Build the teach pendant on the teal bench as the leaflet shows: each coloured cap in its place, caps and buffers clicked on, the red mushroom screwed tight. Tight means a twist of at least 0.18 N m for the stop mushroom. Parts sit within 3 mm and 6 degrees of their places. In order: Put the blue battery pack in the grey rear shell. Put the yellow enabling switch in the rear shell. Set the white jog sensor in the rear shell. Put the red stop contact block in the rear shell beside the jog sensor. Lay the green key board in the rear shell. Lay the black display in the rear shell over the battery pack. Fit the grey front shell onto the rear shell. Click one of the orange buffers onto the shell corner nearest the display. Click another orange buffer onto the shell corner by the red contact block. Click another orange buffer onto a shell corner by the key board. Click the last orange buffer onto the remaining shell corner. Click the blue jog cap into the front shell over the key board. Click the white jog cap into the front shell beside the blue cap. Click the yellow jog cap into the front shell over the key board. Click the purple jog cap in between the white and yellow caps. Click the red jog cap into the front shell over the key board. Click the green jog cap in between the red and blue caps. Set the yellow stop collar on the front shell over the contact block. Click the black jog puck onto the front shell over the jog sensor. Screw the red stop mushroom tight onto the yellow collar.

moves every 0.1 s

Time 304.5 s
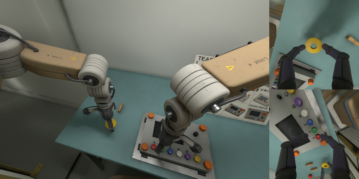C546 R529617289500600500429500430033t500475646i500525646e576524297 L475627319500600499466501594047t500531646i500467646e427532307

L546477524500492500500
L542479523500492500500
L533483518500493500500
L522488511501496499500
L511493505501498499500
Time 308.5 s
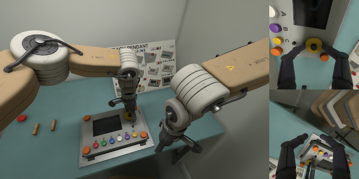C546 R529617289500600500429500430033t500475646i500525646e576524297 L495628329500600499455501589046t500530646i500468646e452536305

L499498499t500495499i500508499
Lt500498500i500503500
Lt500501500i500499500
L499497499t500503500i500497500
L498490499t500505500i500495500
L495483498t500508500i500494500
L484480498t500506500i500497500
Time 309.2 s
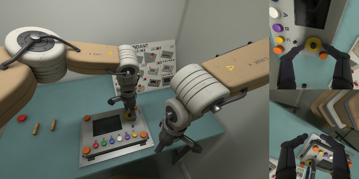C546 R529617289500600500429500430033t500475646i500525646e576524297 L494624329500600499455501590057t500536647i500463647e450533305

L471479498
L460481498
L455485499e461483501
L454487499e462481498
L454487498499500501500e462485496
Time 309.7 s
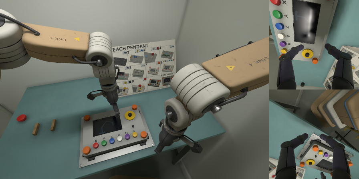C546 R529617289500600500429500430033t500475646i500525646e576524297 L474616328501600499455501589061t500539646i500462647e430524306

L456487498e464488494
L458488498
L468491498
L479494498
L490496499
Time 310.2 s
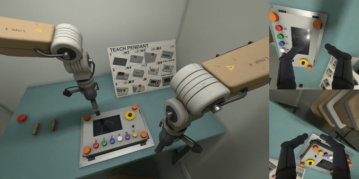C546 R529617289500600500429500430033t500475646i500525646e576524297 L456611328500600499455501589061t500539646i500462647e414520302

hold
hold
hold
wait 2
L501499498
hold
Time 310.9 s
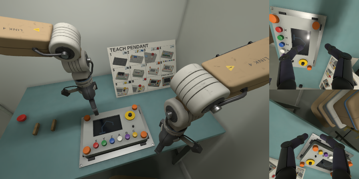C546 R529617289500600500429500430033t500475646i500525646e576524297 L455611328500600499455501589061t500539646i500462647e413520302

hold
L501498499
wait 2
B499501504
B497506519
B494512536
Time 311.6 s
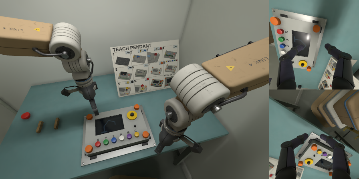C546 R529617288500600500429500430033t500475646i500525646e576524296 L455611328499600499455501589061t500539646i500462647e414519303

B492515547
B492515547
B494512536
B497506519
hold
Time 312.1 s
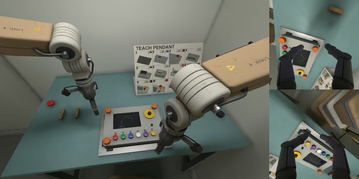C546 R530617289500600500429500430033t500475646i500525646e578524297 L456611328500600499455501589061t500539646i500462647e415520303

hold
hold
hold
R510499504500506500500t500493500i500507500 L499499498
R523501511500512500500
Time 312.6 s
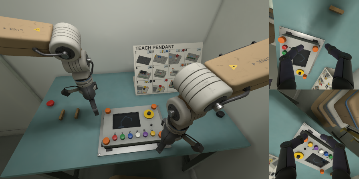C546 R533617290500600500425500434040t500471646i500528646e578524297 L455611328500600499455501589061t500539646i500462647e414520302

R537502517500519500500i500506500
R545503521500523500500 L502498499
R548503523500525500500
R548503524500527500500
R548503523500527499500
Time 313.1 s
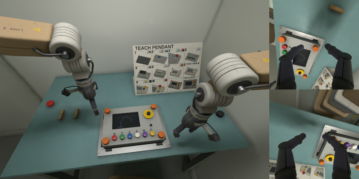C546 R555619303500600500404499473047t500468646i500532646e600527292 L455611328500600499455501589061t500539646i500462647e413520302

R547503523501526499500e532503484
R546503524501525500500e528502484
R548502525501526500500
R548502524500526499500
R547503523500526499500
